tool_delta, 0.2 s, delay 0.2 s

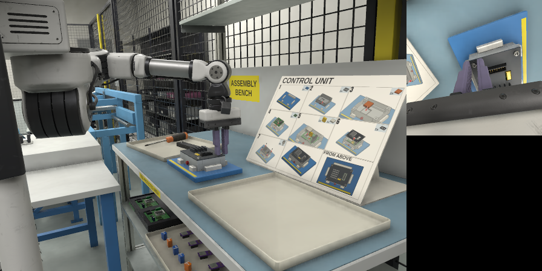R 42 229 895, 0 100 0, -93 0 -37, 12. Base. Camera 1145, -1 20 98, 100 5 0

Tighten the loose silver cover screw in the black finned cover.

R500500501500500420488
